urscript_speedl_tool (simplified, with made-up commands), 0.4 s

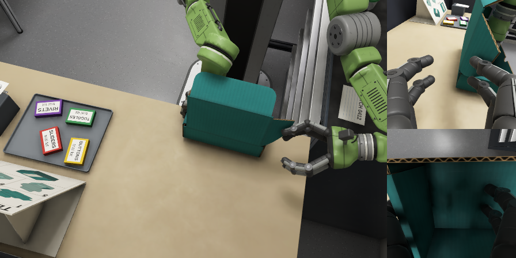R 54 821 479, -5 100 -6, 96 3 -27, 101, tips 18 -59 147, 18 58 146, -18 58 147, -18 -58 146. L 240 709 323, -93 34 12, 10 -8 99, 54, tips 18 35 146, 18 -35 147, -18 -36 147, -18 35 147. Base. Camera 841, 2 88 47, 100 -2 0

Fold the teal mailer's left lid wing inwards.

right: speedl(in_tool([0.000, 0.000, 0.000, 0.00, 0.00, 0.00]), a=5)
right: rq_move(49)
right: set_thumb([0.003, 0.003, 0.000])
right: set_index([0.000, 0.000, 0.000])
right: set_middle([0.000, 0.000, 0.000])
right: set_ring([0.000, -0.002, 0.003])
left: speedl(in_tool([0.024, 0.068, 0.063, 0.00, 0.00, 0.00]), a=5)
left: rq_move(139)
left: set_thumb([0.000, 0.006, 0.001])
left: set_index([0.000, 0.000, 0.000])
left: set_middle([0.000, 0.000, 0.000])
left: set_ring([0.000, 0.000, 0.000])
set_base([0.000, 0.000, 0.000])
